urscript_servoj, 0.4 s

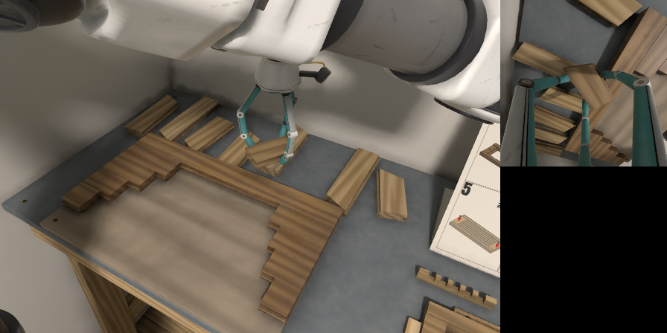R joints 48 58 -60 91 -111 83 57, 497 -321 75, 1 0 -100, -88 47 -1, 67, tips 0 -35 199, 40 23 201, -31 23 200. Torso joints 492. Base. Camera -146 -335 563, 76 7 -65, 12 -99 3
servoj([0.8457, 1.0166, -1.0540, 1.5905, -1.9439, 1.4501, 0.9935])
rq_move(158)
set_thumb([0.000, -0.035, 0.199])
set_index([0.040, 0.023, 0.201])
set_middle([-0.031, 0.023, 0.200])
set_torso([0.492])
set_base([0.000, 0.000, 0.0000])

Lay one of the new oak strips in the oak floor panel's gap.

servoj([0.7834, 0.9585, -1.0317, 1.7620, -2.0159, 1.5169, 1.7316])
rq_move(180)
set_thumb([0.000, -0.029, 0.198])
set_index([0.022, 0.012, 0.197])
set_middle([-0.020, 0.023, 0.198])
set_base([0.000, 0.000, -0.0001])
